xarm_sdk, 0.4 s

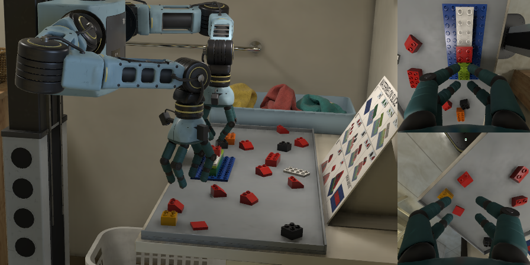R 361 -340 100, 0 0 -100, 64 77 0, 42, tips 18 -30 131, 19 29 131, -19 30 131, -19 -29 131. L 383 39 96, 0 1 -100, -100 2 0, 12, tips 18 14 131, 19 -14 131, -19 -13 131, -19 14 131. Base. Camera 552 -1675 559, -12 96 -26, 99 13 3
right.set_servo_cartesian([360.8, -340.4, 100.2, 179.7, 0.0, 140.1])
right.set_gripper_position(320)
right.move_thumb(18.5, -29.5, 130.8)
right.move_index(18.6, 28.8, 130.7)
right.move_middle(-18.6, 29.6, 131.0)
right.move_ring(-18.6, -29.1, 131.3)
left.set_servo_cartesian([383.2, 38.7, 96.1, -179.9, 0.3, -91.2])
left.set_gripper_position(88)
left.move_thumb(18.2, 13.9, 131.0)
left.move_index(18.6, -13.8, 131.3)
left.move_middle(-18.6, -13.3, 130.8)
left.move_ring(-18.6, 14.3, 131.1)
base.move(0.0, 0.0, 0.0)

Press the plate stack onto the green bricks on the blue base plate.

right.set_servo_cartesian([360.9, -340.6, 99.6, 179.7, 0.0, 140.1])
right.set_gripper_position(322)
right.move_thumb(18.4, -30.2, 130.7)
right.move_index(18.6, 29.6, 130.6)
right.move_middle(-18.6, 29.3, 131.0)
right.move_ring(-18.6, -29.5, 131.2)
left.set_servo_cartesian([382.5, -9.3, 96.6, -179.9, 0.2, -91.2])
left.set_gripper_position(91)
left.move_thumb(18.2, 13.8, 131.0)
left.move_index(18.6, -13.9, 131.3)
left.move_middle(-18.6, -13.5, 130.7)
left.move_ring(-18.6, 13.7, 130.9)
base.move(-0.1, 0.0, 0.0)
